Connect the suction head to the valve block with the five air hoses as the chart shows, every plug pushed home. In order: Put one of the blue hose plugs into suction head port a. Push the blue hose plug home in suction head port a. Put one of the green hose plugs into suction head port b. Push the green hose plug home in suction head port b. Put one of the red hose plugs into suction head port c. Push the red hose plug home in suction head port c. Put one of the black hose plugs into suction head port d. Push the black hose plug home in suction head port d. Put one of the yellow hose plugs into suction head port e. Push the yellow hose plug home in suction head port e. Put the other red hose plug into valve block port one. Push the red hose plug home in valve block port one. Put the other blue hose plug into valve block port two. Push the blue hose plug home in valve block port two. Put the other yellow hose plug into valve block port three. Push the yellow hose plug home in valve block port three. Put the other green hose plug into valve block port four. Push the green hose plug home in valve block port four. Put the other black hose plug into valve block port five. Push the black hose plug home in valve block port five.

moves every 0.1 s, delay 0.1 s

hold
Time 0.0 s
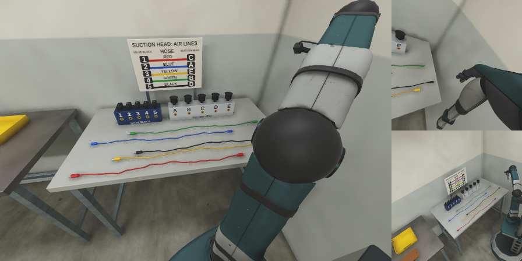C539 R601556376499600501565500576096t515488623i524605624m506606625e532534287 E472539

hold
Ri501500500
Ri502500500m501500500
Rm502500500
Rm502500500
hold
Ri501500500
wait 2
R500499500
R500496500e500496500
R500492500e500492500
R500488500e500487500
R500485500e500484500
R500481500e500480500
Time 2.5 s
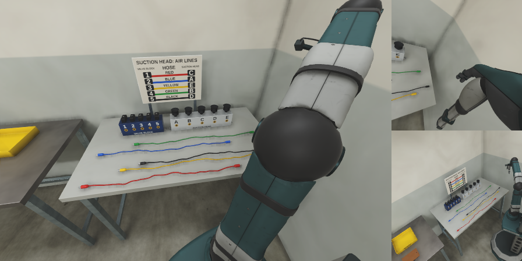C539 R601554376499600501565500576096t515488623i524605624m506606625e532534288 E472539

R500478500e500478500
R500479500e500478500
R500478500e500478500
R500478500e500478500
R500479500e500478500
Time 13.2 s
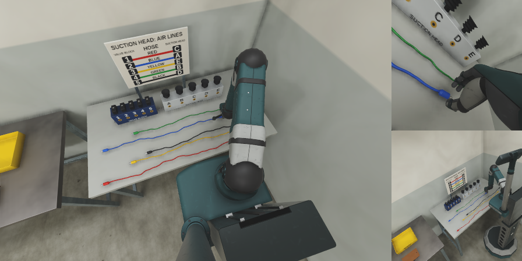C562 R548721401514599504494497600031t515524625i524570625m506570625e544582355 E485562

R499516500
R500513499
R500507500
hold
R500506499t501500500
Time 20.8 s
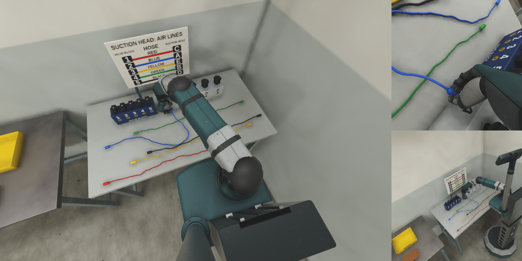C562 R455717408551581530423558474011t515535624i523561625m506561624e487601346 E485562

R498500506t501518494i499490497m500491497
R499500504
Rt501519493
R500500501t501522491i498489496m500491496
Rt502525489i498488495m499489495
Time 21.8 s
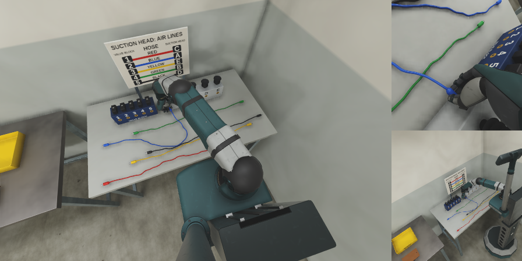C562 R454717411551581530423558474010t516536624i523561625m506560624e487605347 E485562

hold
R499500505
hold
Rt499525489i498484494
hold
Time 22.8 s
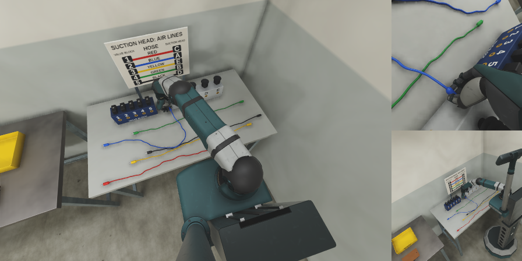C562 R453717413551581530423558475010t518536624i524561625m506560624e487606347 E485562

hold
Rt498517494i498490497m500493497
R500500504t499504499i500498499m500498499
R500500503t500498500i500501500m500501500
R500500502t500497500i500503500m500503500
Rt499496500i500504500m500504500
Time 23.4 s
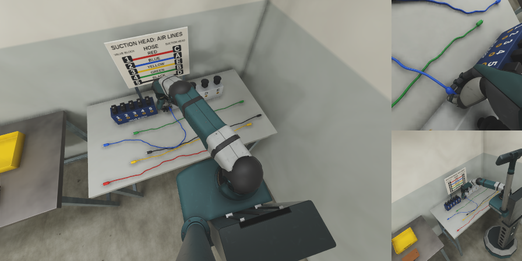C562 R453716413551581530423558475012t518535624i524563625m506561624e487606347 E485562

R501501498500499500500
R503502493500492499500i500501500
R505502489500485498500t500497500
R506502487501481498500t499497500
R506502487501481498500t498497500
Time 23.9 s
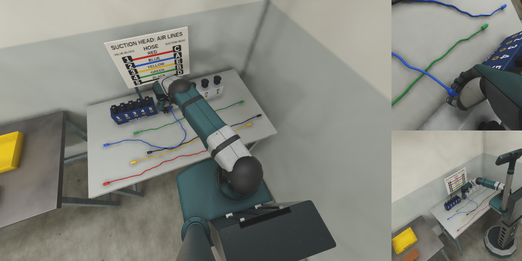C562 R454717411548580536426559467020t517530624i524566625m506565624e487603346 E485562

R506502488501481498500i500501500m500501501
R505502489501481498500
R504501491501481498500
R504501493501482498500
R503500496500489499500
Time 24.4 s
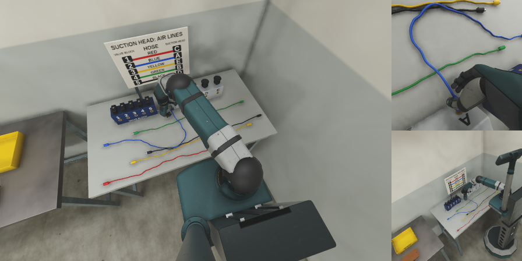C562 R456718405535578552443562446024t516528624i524566625m506566625e486596345 E485562

R501500498500496499500
R500500500
R500500500500500500500
Rt499504500i500496500m500495500
R501500501
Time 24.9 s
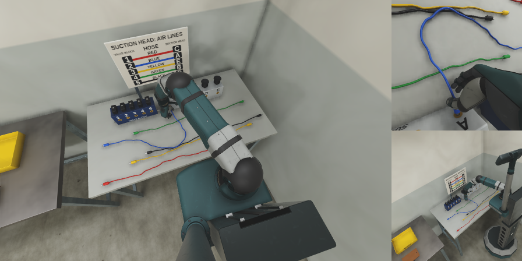C562 R457718405531577555450563440024t516528624i524566625m506566625e487595345 E485562

R502501502t500504500i500496500m500495500
Rt500503500i500496500m500495500
Rt500503500i500496500m500495500
Rt500503500i500496500m500495500
Rt500503500i500495500m500495500
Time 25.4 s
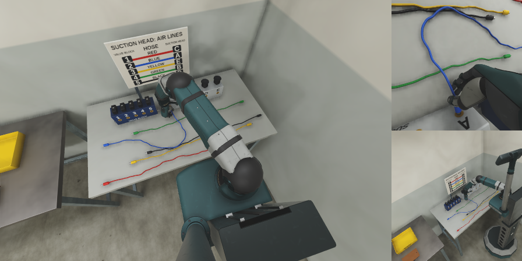C562 R457718405531577555450563440010t515533624i524560625m506557626e487595345 E485562

Rt500503500i500495500m500495500
Rt500504500i500495500m500494500
Rt500499500i500494500m500494500
Ri499493500m500499500
Ri499492499m500500499
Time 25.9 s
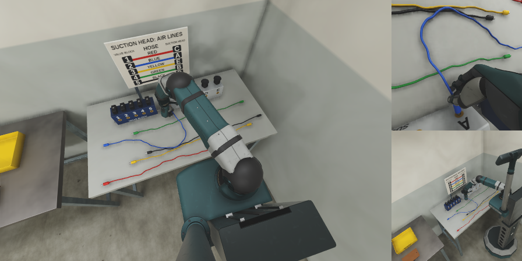C562 R457718405531577555450563440005t515533625i525555626m507551627e487595345 E485562

Rt500504499i499495498m500497498
R499499501t502521493i497490495m499489494
R499499502t504538482i494483491m498482489
R497499506t507548472i493478487m496477485
R497499509
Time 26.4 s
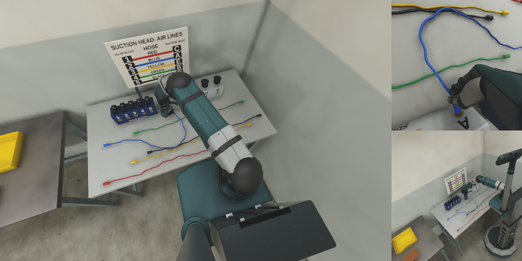C562 R457718405531577555450563440000t515534624i524548625m507550625e487595345 E485562

R495499511i493482489
R494498513501501501500i494480489
R494498514m496475484
R494497514501500501500t506545473
R494497514i493479488
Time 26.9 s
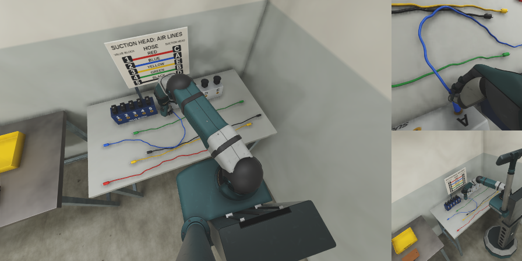C562 R456718407532578554449562441000t516536624i523548625m507552626e486597346 E485562

R494497513m496474484
R495496511i493478488
Rt506545473
R497499511m495472483
R498501511
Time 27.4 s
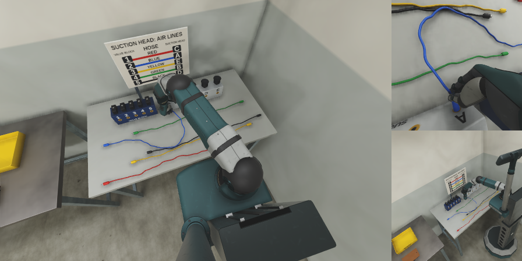C562 R455717408532578554450562440000t516537624i524548625m507553627e486598346 E485562

R499501507t506545472
R500501503
R500501503
R500500504
hold
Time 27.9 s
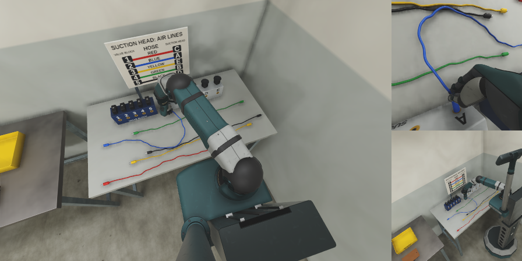C562 R456717407531577555449563441000t516537624i524548625m507551627e486596346 E485562

hold
R500500504t505541476i494481490m496477485
Rt502522490i498497497m498494494
R500500503t500496499i500515501m500513498
R500500502t499486501i501521501m501519499
R500501500500499500500t499482501i500521499m500519499
R500499497i500512499m499511500
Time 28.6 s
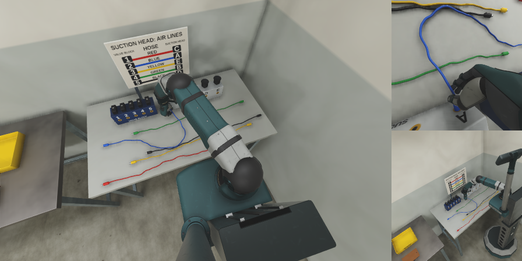C562 R456717407531577555449563441020t516530624i524565626m507566625e487596345 E485562

R500492487501502501500t500495500i500504499m499503500
R499485478501505502500
R499481473502510503500t500501500i500499500
R500481474502515505500
R503483477502518506500
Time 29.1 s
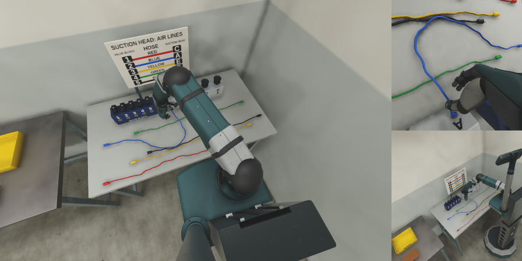C562 R456711398533577554442562448036t515522624i524572625m506572625e486587342 E485562

R505486480502518506500
R508488483502518506500
R511490486502518506500
R516492491502518506500
R520493496502518507500
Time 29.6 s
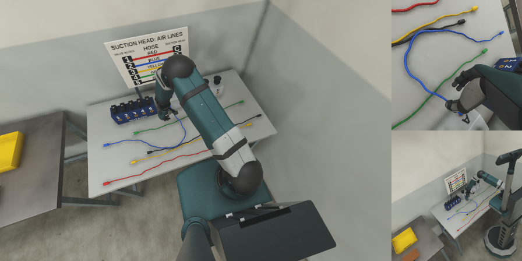C562 R460705389541579545422556472035t515522624i524572625m506572625e488574337 E485562

R526495501503518507500
R531497505503518506500
R536499509503518506500
R539499512504518506500
R541500514505517506500
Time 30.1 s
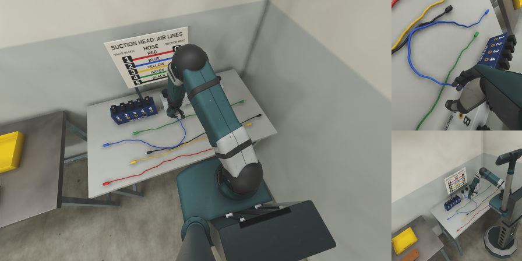C562 R475703390545582536412547502035t515522624i524572625m506572625e496568339 E485562

R542501515505517506500
R542501515504517506500
R543500515504518506500
R543500515505518506500
R543500515506517506500
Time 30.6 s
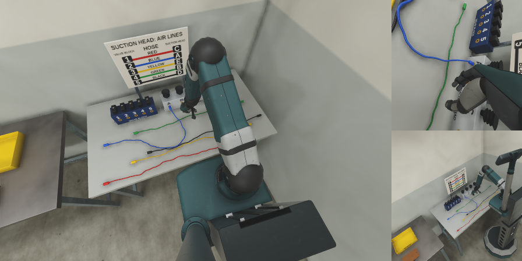C562 R496704397546584528413536534035t515522624i524572625m506572625e508566343 E485562

R543501514505517505500
R543501514505517505500
R543501515506517506500
R544500515507517506500
R545500515506517506500
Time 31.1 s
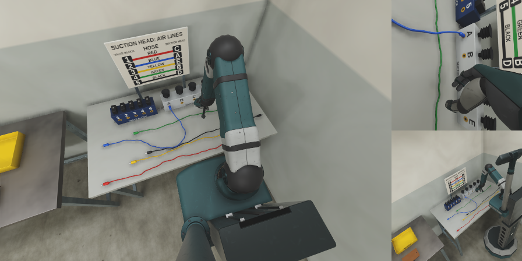C562 R517704404545587522425523562035t515522624i524572625m506572625e520567348 E485562

R545501514506517505500
R545501514507517506500
R545501515508517506500
R546500515508516505500
R547501514507516505500
